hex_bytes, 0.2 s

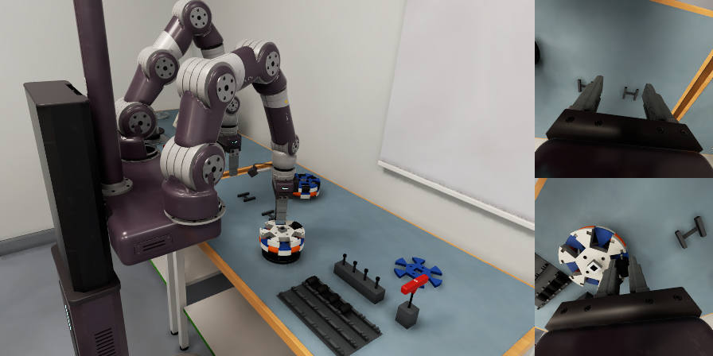R 63 567 1009, 0 100 0, -10 0 100, 20. L -115 506 1201, 0 100 0, -57 0 82, 70. Base. Camera 669, 2 41 91, 100 -4 0

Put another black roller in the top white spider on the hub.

80A807834800800800FFF80080080080080080041D800800800
